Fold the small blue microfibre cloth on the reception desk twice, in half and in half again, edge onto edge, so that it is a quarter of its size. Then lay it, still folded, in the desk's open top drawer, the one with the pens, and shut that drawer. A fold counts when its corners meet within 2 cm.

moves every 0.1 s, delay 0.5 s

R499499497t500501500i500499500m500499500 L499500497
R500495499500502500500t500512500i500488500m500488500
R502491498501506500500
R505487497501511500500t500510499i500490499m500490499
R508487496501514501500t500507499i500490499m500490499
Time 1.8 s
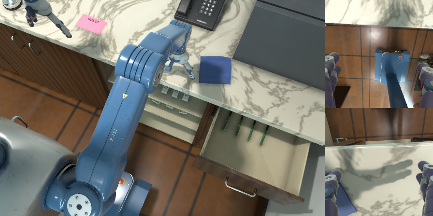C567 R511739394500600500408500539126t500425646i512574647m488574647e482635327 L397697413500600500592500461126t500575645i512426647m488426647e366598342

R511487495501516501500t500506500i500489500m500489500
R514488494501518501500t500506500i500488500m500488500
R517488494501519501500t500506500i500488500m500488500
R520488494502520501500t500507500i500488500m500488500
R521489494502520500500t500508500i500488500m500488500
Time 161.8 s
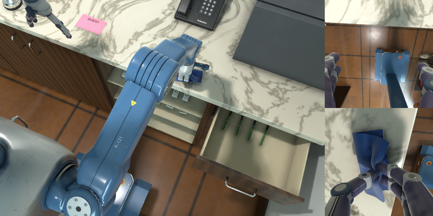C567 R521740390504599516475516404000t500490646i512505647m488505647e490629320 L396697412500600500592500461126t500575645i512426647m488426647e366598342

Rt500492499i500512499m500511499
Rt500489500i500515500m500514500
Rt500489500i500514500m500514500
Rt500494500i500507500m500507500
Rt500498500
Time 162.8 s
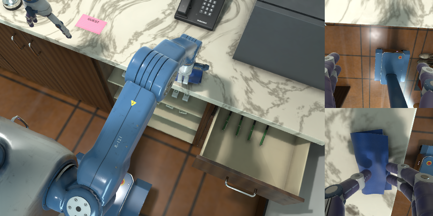C567 R521740390504599516475516405025t500479645i512520646m488520646e489629320 L396697413500600500592500461126t500575645i512426647m488426647e366598342

R504483496498490499500
R506488498497486498500
R506492499496483498500
R507494499496482498500
R507494499496482498500
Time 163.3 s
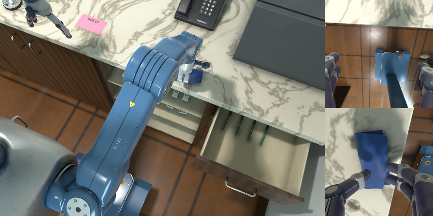C567 R521735390503599516476516404025t500478646i512520646m488520646e489626318 L396697413500600500592500461126t500575645i512426647m488426647e366598342

R507494499496481497500
R506494499496483497500
R504495498497487498500
R503496498498492499500
R501498498
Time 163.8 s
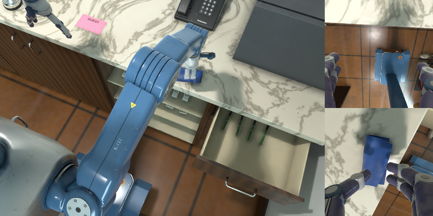C567 R524730390502599511505511401025t500478646i512520646m488520646e490625317 L396697413500600500592500461126t500575645i512426647m488426647e366598342

R500499498500499500500
hold
hold
R497502497499505500500
R495505496498509500500
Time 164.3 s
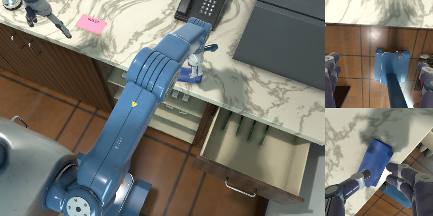C567 R527727390504600506528505404025t500478646i512520646m488520646e490628319 L396697413500600500592500461126t500575645i512426647m488426647e366598342

R492508496498514500500
R490510497498517501500
R490511497497518501500
R490511497497518501500
R490511496497518501500
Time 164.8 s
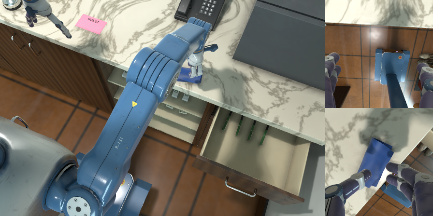C567 R526728390503600505525504403025t500478646i512520646m488520646e490628319 L396697412500600500592500461126t500575645i512426647m488426647e366598342

R491510496497517501500
R492511496497516501500
R493511497498513501500
R495512497499508501500
R497512497
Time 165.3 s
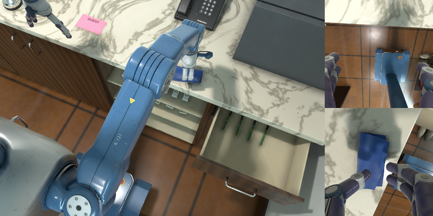C567 R522734390502600499495499400025t500478646i512520646m488520646e488632323 L396697413500600500592500461126t500575645i512426647m488426647e366598342

R498512497500501500500
R499510497
R499505497
hold
hold
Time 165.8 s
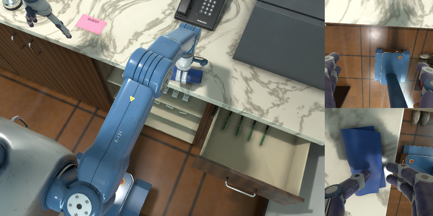C567 R519741389500600495474495404025t500478646i512520646m488520646e487637326 L396697413500600500592500461126t500575645i512426647m488426647e366598342

hold
Rt500505500i500496500m500496500
hold
Rt500505500i500496500m500496500
Rt500505500i500496500m500496500
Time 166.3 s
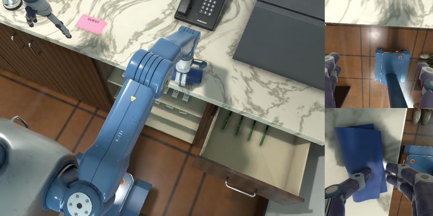C567 R518744390500600495473495404024t500479645i512520646m488520646e488640327 L396697412500600500592500461126t500575645i512426647m488426647e366598342

Rt500505500i500496500m500496500
Rt500505500i500496500m500496500
Rt500505500i500495500m500496500
Rt500505500i500495500m500495500
Rt500505500i500495500m500495500
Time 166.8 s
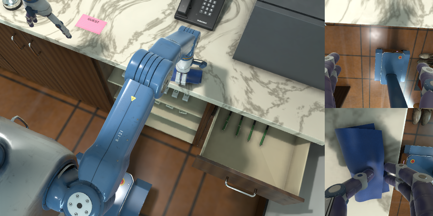C567 R519744390500600495473495404015t500484645i512516646m488516646e488640327 L396697413500600500592500461126t500575645i512426647m488426647e366598342

Rt500505500i500495500m500495500
Rt500505500i500494500m500495500
Rt500506499i500494499m500494499
Rt500501499i500492499m500494499
Ri500496498m500493499
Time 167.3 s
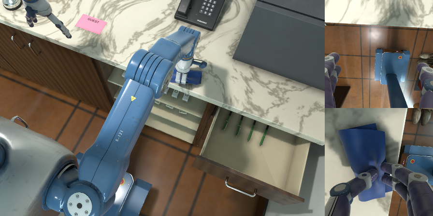C567 R518744390500600495473495404003t500491646i512510647m488511647e488640327 L396697413500600500592500461126t500575645i512426647m488426647e366598342

Rm500493499
Rt500506498i500495498m500497499
Rt500509496i500492497m500496497
Rt500512495i500490496m500493496
R499500497t500512495i500489496
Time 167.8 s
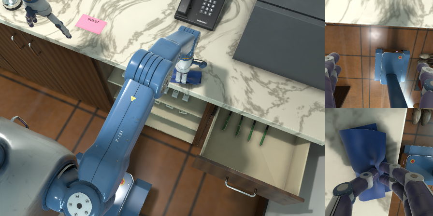C567 R518744390500600495473495404000t500491647i512508648m488507647e488639327 L396697412500600500592500461126t500575645i512426647m488426647e366598342

R499494499500499500500
R499488501500498500500
R500483504500497500500
R500484504499497500500
R499488504498496501500
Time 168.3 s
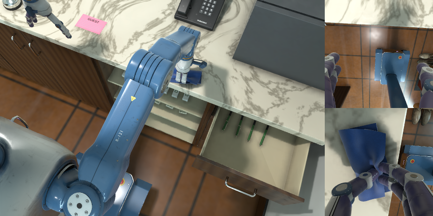C567 R518744390500600495473495404000t500491646i512507648m488506647e488640327 L396697413500600500592500461126t500575645i512426647m488426647e366598342

R498494503496496502500
R497500500495496502500
R495503496495496502500
R493506489495497502500
R492508484
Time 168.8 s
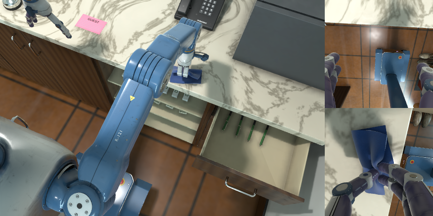C567 R519737394500600495478495403000t500491646i512507648m488506647e487639327 L396697412500600500592500461126t500575645i512426647m488426647e366598342

R491510480496500502500
hold
R491511480
hold
hold
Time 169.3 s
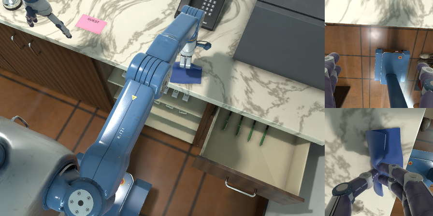C567 R521733400500600493484493402000t500492646i512507648m488506647e487647330 L396697413500600500592500461126t500575645i512426647m488426647e366598342

hold
hold
hold
R490511479
hold
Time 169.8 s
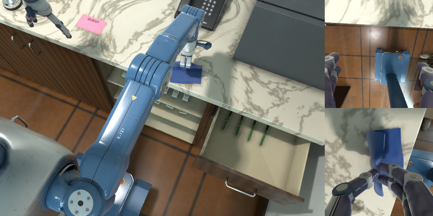C567 R521733400500600493484493402000t500492646i512507648m488506647e487648330 L396697413500600500592500461126t500575645i512426647m488426647e366598342

hold
hold
hold
hold
hold
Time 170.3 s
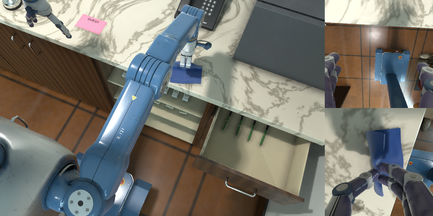C567 R521733400500600493484493402000t500492646i512507648m488506647e487648330 L396697413500600500592500461126t500575645i512426647m488426647e366598342

hold
hold
hold
hold
hold
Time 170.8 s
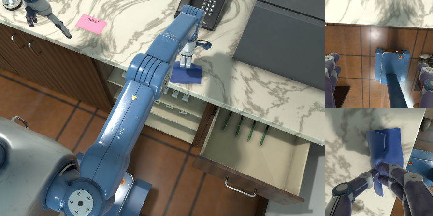C567 R521733400500600493484493402000t500492646i512507648m488506647e487648330 L396697413500600500592500461126t500575645i512426647m488426647e366598342

hold
hold
hold
hold
hold
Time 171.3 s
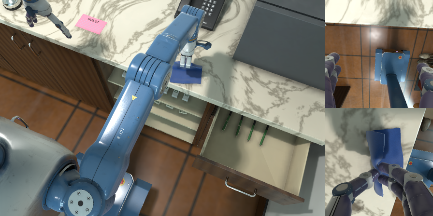C567 R521733400500600493484493402000t500492646i512507648m488506647e487648330 L396697413500600500592500461126t500575645i512426647m488426647e366598342

hold
hold
hold
hold
hold
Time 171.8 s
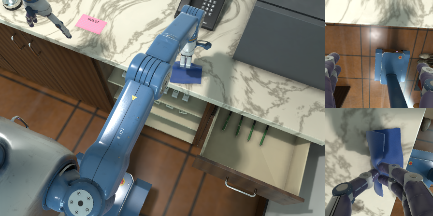C567 R521733400500600493484493402000t500492646i512507648m488506647e487648330 L396697413500600500592500461126t500575645i512426647m488426647e366598342

hold
hold
hold
hold
hold
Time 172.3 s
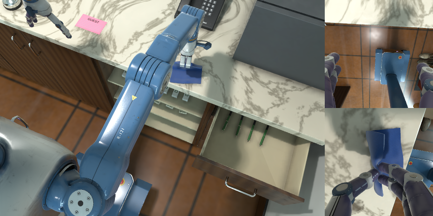C567 R521733400500600493484493402000t500492646i512507648m488506647e487648330 L396697413500600500592500461126t500575645i512426647m488426647e366598342

hold
hold
hold
hold
hold
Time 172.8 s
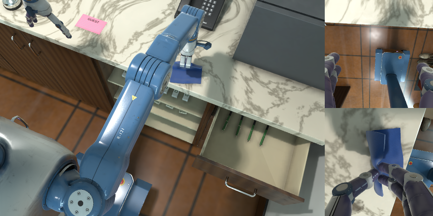C567 R521733400500600493484493402000t500492646i512507648m488506647e487648330 L396697413500600500592500461126t500575645i512426647m488426647e366598342

hold
hold
hold
hold
hold
